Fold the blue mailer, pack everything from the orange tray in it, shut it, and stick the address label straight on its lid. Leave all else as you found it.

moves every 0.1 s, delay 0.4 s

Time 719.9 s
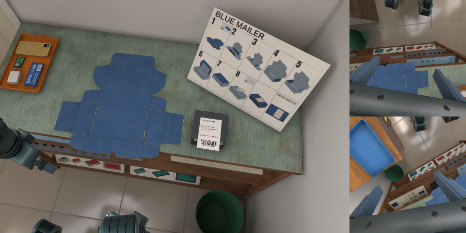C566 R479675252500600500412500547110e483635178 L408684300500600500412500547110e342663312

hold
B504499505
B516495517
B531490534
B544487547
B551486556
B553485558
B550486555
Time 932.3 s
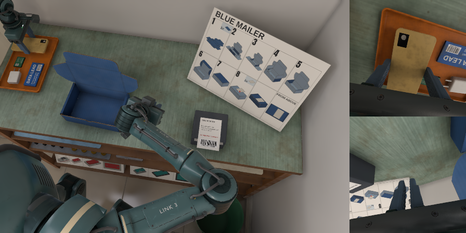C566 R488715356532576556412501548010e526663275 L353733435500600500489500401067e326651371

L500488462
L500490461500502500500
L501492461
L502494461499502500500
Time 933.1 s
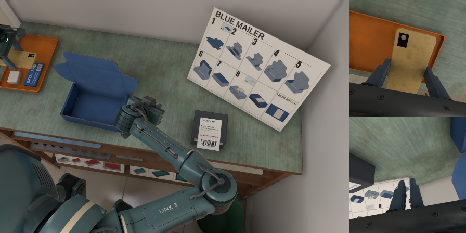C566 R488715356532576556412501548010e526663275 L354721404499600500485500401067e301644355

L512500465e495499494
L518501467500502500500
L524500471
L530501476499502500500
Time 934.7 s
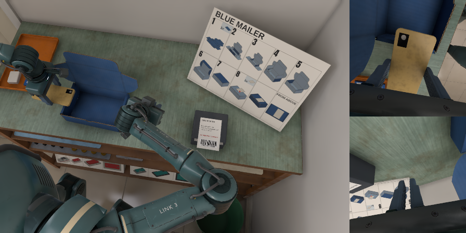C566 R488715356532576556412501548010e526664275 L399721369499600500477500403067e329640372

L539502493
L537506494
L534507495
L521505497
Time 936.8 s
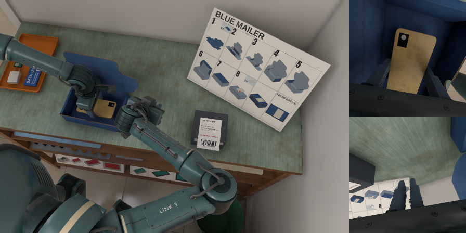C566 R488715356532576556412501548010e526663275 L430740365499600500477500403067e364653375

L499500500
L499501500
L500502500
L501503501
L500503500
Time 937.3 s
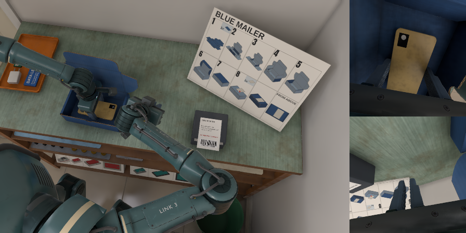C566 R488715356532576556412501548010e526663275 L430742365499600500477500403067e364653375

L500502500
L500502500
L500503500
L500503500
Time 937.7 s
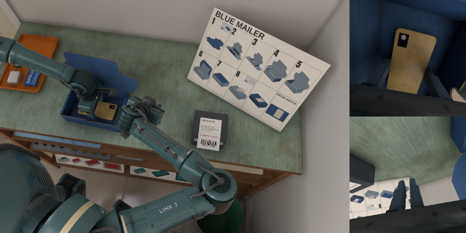C566 R488715356532576556412501548010e526663275 L430743365499600500477500403067e364654375

L500499500
hold
hold
hold
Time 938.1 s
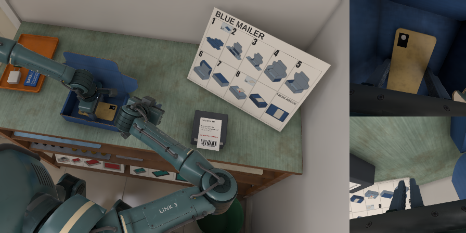C566 R488715356532576556412501548010e526663275 L430744365500600500477500403067e364655375

hold
hold
L500500500500500500514
L501500500500500500510
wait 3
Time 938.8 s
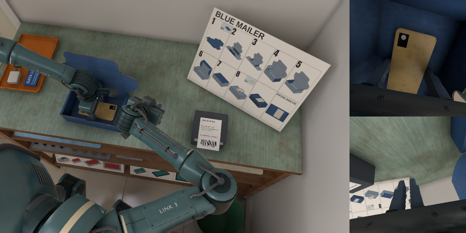C566 R488715356532576556412501548010e526663275 L430744365499600500477500403073e364655375

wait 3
L500499500
L499484499
L498465498500501500500
L495457498500503500500
L492459498500504500500
L493473499
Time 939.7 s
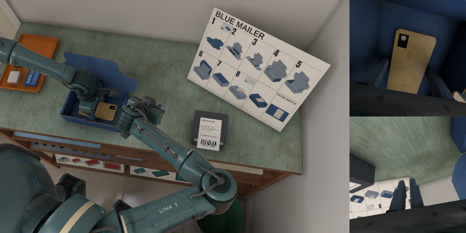C566 R488715356532576556412501548010e526663275 L430743365499600500477500403077e364653375

L497490499499501500500
L500499500
hold
L499500500500500500503
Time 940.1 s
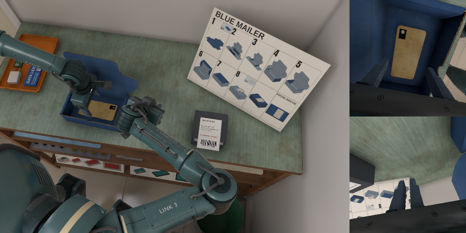C566 R488715356532576556412501548010e526663275 L427726364500600501473500404077e358644376

L487493501500505500500
L472484502500512500495
L462485503500516500500
L459492503500517500500e458491496
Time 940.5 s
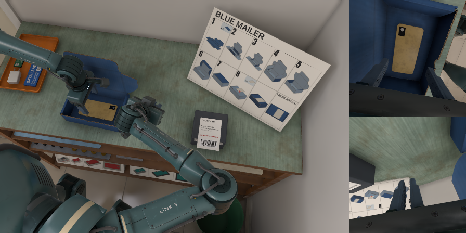C566 R488715356532576556412501548010e526663275 L427725364500600500473499404077e357644376

L459497503500518500500
L460498504500518500496
L461500505500518501500
L462500506500518501500
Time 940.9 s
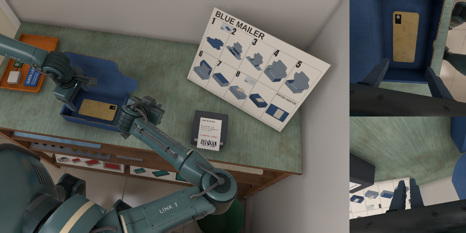C566 R488715356532576556412501548010e526663275 L414720365500600500456500410072e342640375

L463500505500517501500
L464501504500517500495
L466501505500518500500
L467501506500518501500
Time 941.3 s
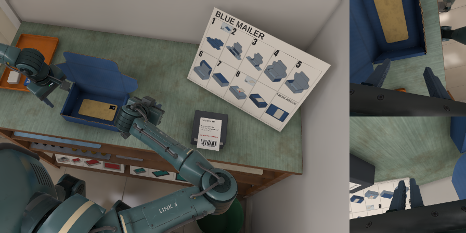C566 R488715356532576556412501548010e526662275 L397719367500600500433500426068e324640370

L468502508500518501500
L469503510500518500497
L472503514500518500507
L475504520500518500500
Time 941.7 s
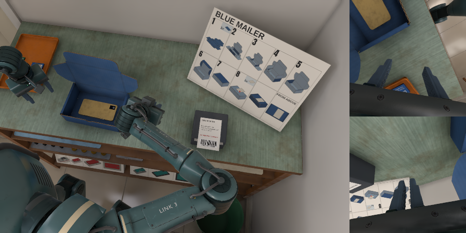C566 R488715356532576556412501548010e526662275 L381719369500600500416500446063e309641361

L479505526500517501500
L482506531500517501496
L488507537500517500500
L494508540500516500500
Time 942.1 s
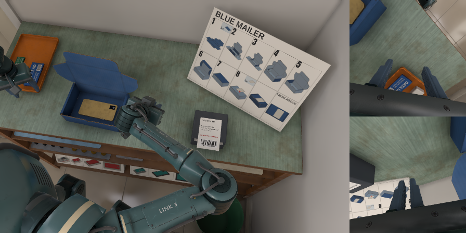C566 R488715356532576556412501548010e526662275 L368720374500600500404500471060e299643353

L497511541501514500500e518497515
L498514541501513500500
L499522534501510500500
L499532523500506500503
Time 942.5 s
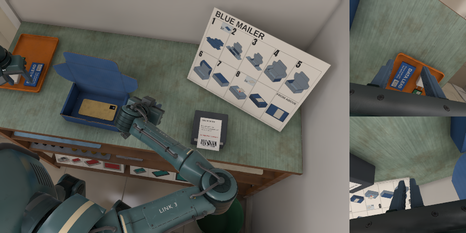C566 R488715356532576556412501548010e526662275 L362723389500600500400500496056e301644355

L499525512
L499510504
L500501500501500500496
hold
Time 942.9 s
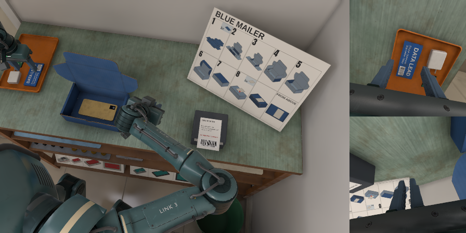C566 R488715356532576556412501548010e526663275 L361732404500600500401500513056e309645362

hold
hold
L499507500
L499514499
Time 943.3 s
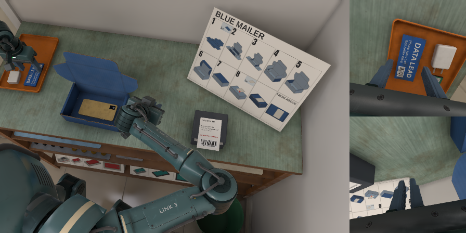C566 R488715356532576556412501548010e526663275 L361736406500600500401500514055e310646363

L499515499
L500512500
L500508500
L500505500
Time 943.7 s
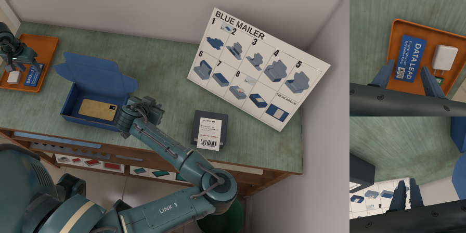C566 R488715356532576556412501548010e526663275 L360739406500600500401500514055e311647363

hold
hold
hold
L500500500500500500496
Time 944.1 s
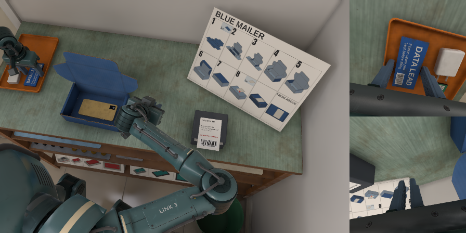C566 R488715356532576556412501548010e526663275 L360743406500600500401500514055e312649364

hold
hold
L500500500500500500496
hold
L500500500500500500496
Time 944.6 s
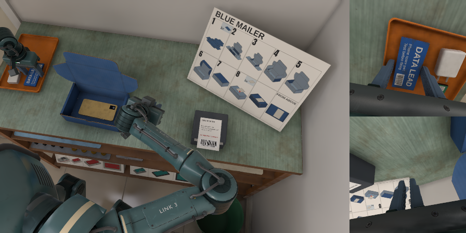C566 R488715356532576556412501548010e526663275 L360743406500600500401500514051e312649364

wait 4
L500495499
L500489499
L501481499
L501474496
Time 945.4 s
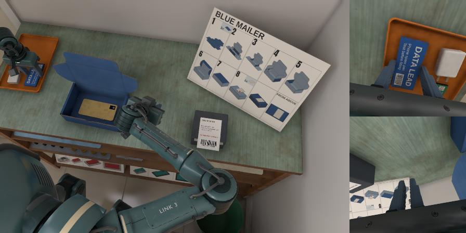C566 R488715356532576556412501548010e526663275 L360743406500600500401500514049e312649364

L502470487500501500500e488487491
L503470477
L503476469499502500500
L503483465499502500500
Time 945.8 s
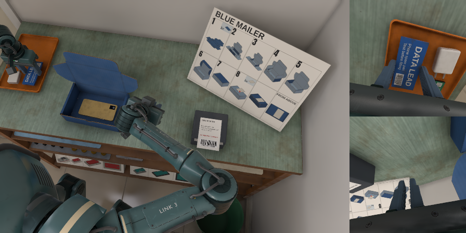C566 R488715356532576556412501548010e526663275 L361737405500600501401500514049e309646362

L505487462500502500500
L508489461500502500500
L514491463499502500500
L521493467499502500500
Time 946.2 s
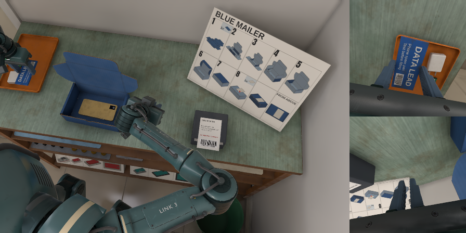C566 R488715356532576556412501548010e526663275 L362726395500600500401500517049e302643356

L529495474499502500500
L536497481500502500500e529491523
L540499488500502500500
L542500492
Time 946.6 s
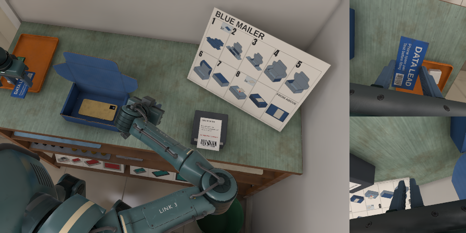C566 R488715356532576556412501548010e526663275 L367721378500600501402500519049e300643354

L542500492499501500500
L541500493
L540501493500501499500e542497516
L540501494
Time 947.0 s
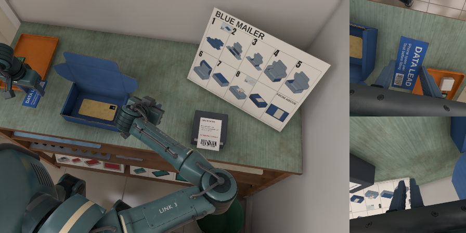C566 R488715356532576556412501548010e526663275 L383720371499600501403499522049e315640365

L540500494
L540500494
L540500495
L541502495
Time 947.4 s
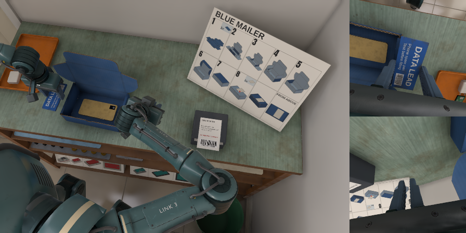C566 R488715356532576556412501548010e526662275 L401720368500600500403499524049e333638373

L541503494e541502501
L541504494
L541506496
L539508497
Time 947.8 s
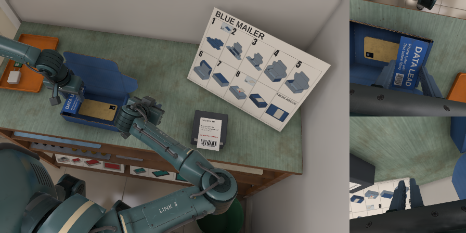C566 R488715356532576556412501548010e526662275 L418720366500600500403500523049e351640376

L524505499
L508501500
hold
hold
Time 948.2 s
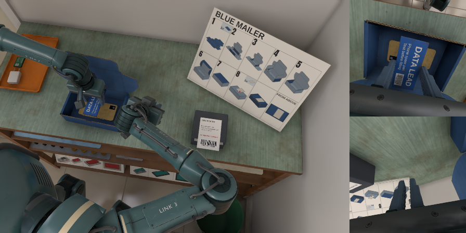C566 R488715356532576556412501548010e526662275 L437723364500600500403500523049e369643374

hold
hold
Re501504500 L500510501
L500520502
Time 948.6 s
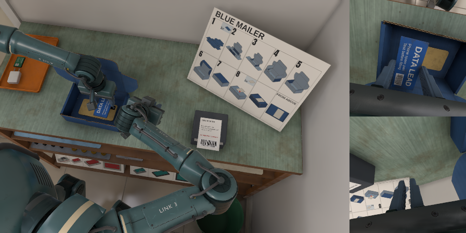C566 R488715356532576556412501548010e526662275 L441724363500600500403500524049e371643374

L500523501
L501521501
L500523500
L500522500
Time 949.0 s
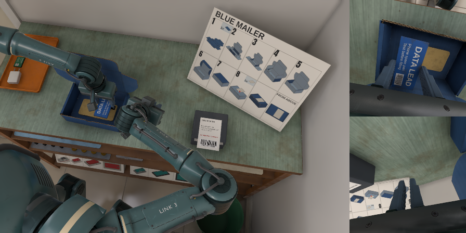C566 R488715356532576556412501548010e526664275 L440728364500600500403500524049e371647374

L500513500
hold
hold
L500500500
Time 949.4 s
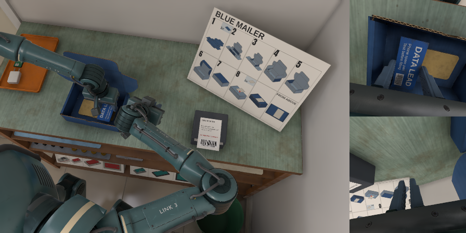C566 R488715356532576556412501548010e526663275 L441738364500600500403500523049e373653373

L500502500
L500503500
L500504500
L500504500
L500503500
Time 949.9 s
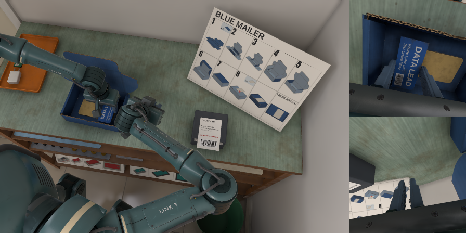C566 R488715356532576556412501548010e526663275 L441739364500600500403500524049e373653373

L500503500
L500503500
L501503500
L501503500
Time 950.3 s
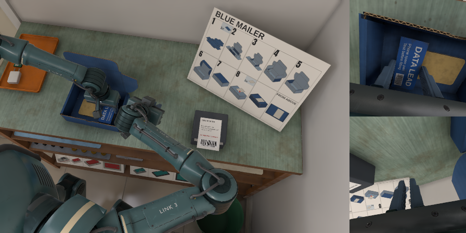C566 R488715356532576556412501548010e526663275 L441740364500600500403500524049e373654373

L500500500
hold
hold
hold
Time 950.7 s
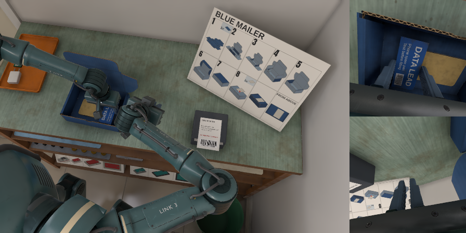C566 R488715356532576556412501548010e526663275 L441741364500600501403500523049e373655373

hold
hold
L500500500500500500514
L500500500500500500509
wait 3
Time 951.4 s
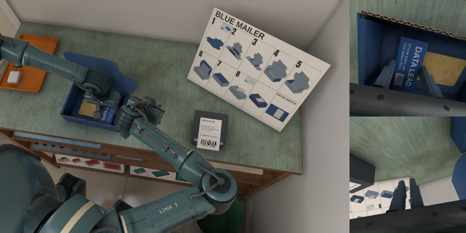C566 R488715356532576556412501548010e526663275 L441741364500600500403500524049e373655373

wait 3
L500491499
L499472498
L493460498500500500503
L482460500
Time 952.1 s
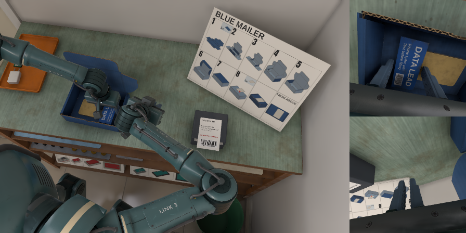C566 R488715356532576556412501548010e526663275 L441741364500600500403500524058e373655373

L479470502500500501497
L489485502
hold
L500501500
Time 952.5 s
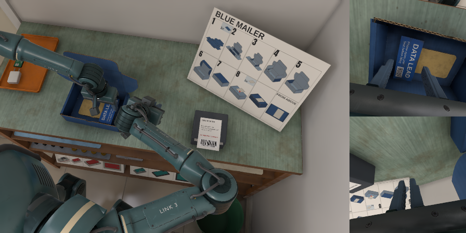C566 R488715356532576556412501548010e526663275 L439729363500600501403500524061e367646375

hold
hold
hold
L482496501500500500503
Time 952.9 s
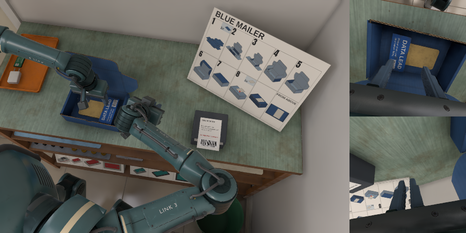C566 R488715356532576556412501548010e526663275 L434723364500600501403499524057e364644375

L462492503500500500496
L452492505
L452495506
L453498506e453494494
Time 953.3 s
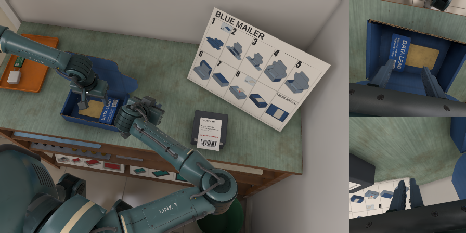C566 R488715356532576556412501548010e526663275 L433723364499600501403499524057e361643375

L453499506500500500497
L454499507500499500500
L454499508
L454500509499499501500
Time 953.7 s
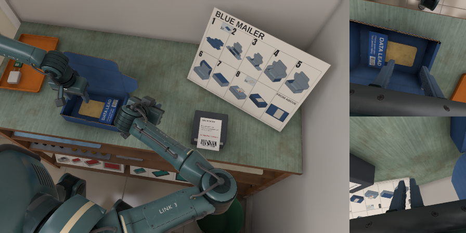C566 R488715356532576556412501548010e526664275 L413720366500600501403500524053e340641374

L454501511499499501496e458502479
L454502511500498501500
L455502513500497500500
L458503519
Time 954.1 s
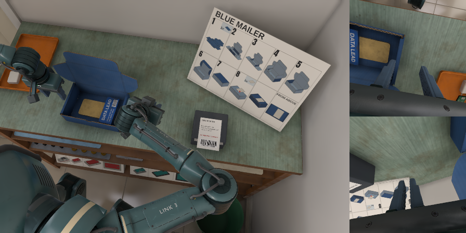C566 R488715356532576556412501548010e526664275 L393720369500600501403500523050e319641367

L461505526500498501497
L466505532500498501500
L470505537500498501500
L473505540
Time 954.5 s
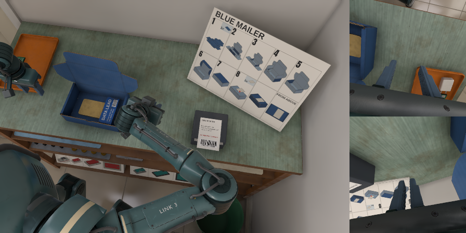C566 R488715356532576556412501548010e526663275 L373720375500600500402500520046e301644356

L476505541501499500500
L479506542501499500500e508498507
L480508542
L481510542501499500500
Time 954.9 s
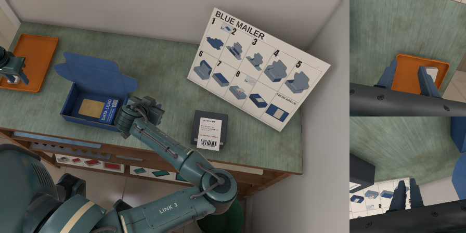C566 R488715356532576556412501548010e526663275 L358723389500600500401500517043e297645352

L482514540
L486522533500499500500
L490529525
L495521514
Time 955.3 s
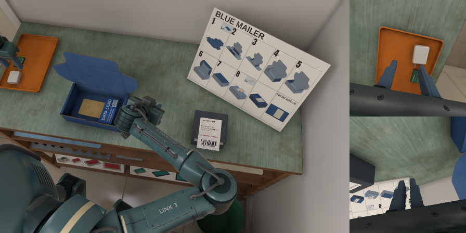C566 R488715356532576556412501548010e526663275 L348726407500600500401500516043e302645356

hold
hold
hold
L498511501
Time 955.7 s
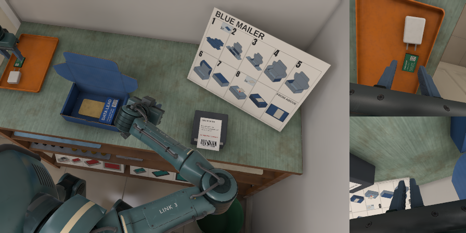C566 R488715356532576556412501548010e526663275 L343736420500600499401500515043e309649362

L497520501
L498515500
L500505500
L500500500
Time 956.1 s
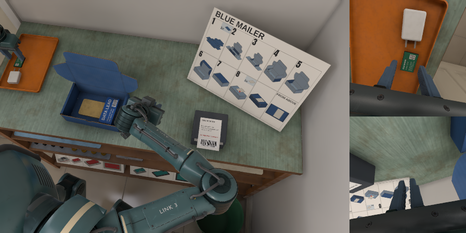C566 R488715356532576556412501548010e526663275 L343736421500600500401500515043e309650362

hold
hold
L500501500
L499502500
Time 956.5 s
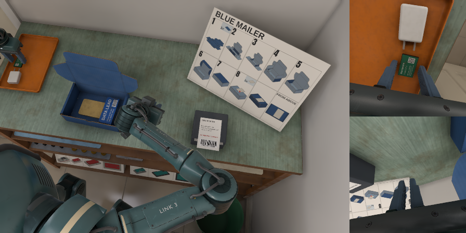C566 R488715356532576556412501548010e526663275 L342742421500600500401500515043e311651363

L499503500
L499503500
L500503500
L500503500
L500503501
L500504501
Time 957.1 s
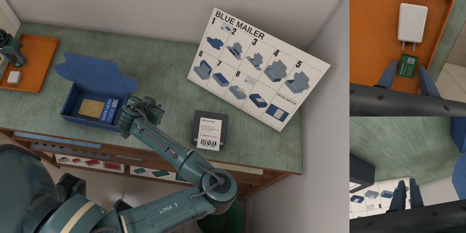C566 R488715356532576556412501548010e526663275 L341743421500600500401500515043e311652363

L500504500e503498502
L500500500e500500500
hold
hold
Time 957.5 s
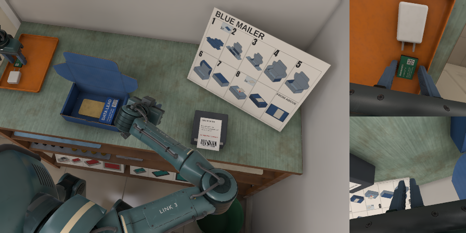C566 R488715356532576556412501548010e526663275 L341744421500600500401500515043e311652363

hold
hold
hold
L500500500500500500497
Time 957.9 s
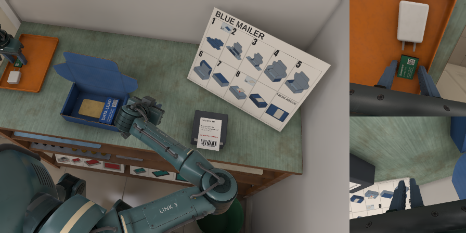C566 R488715356532576556412501548010e526663275 L341744421500600500401500515043e311652363

hold
L500500500500500500497
hold
L500500500500500500497
hold
L500500500500500500497
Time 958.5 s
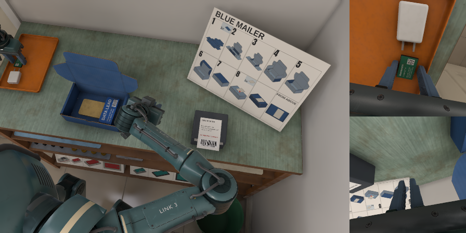C566 R488715356532576556412501548010e526663275 L341744421500600500401500515037e311652363

hold
hold
hold
L500495500
L501489500
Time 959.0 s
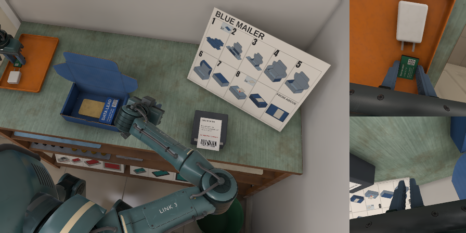C566 R488715356532576556412501548010e526663275 L341744421500600500401500515033e311652363

L501480499
L501473496
L502471485
L504474472
L506480464500501500500
